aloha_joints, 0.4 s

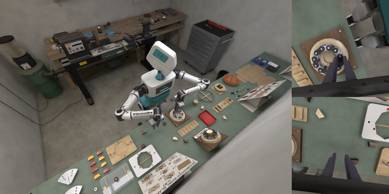R joints 103 61 -86 117 103 -101 56, 388 -267 1010, 0 0 -100, 1 -100 0, 30. L joints 92 27 -86 125 94 -93 -6, 314 66 938, 0 0 -100, -97 24 0, 20. Torso joints 342. Base. Camera 757 -598 2095, -52 32 -79, 54 84 -1
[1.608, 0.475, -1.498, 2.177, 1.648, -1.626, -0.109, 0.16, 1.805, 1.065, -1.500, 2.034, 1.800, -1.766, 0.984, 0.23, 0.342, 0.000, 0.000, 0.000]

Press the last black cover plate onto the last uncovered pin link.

[1.603, 0.475, -1.501, 2.178, 1.641, -1.624, -0.110, 0.00, 1.805, 1.065, -1.500, 2.034, 1.800, -1.765, 0.984, 0.23, 0.342, 0.000, 0.000, 0.000]
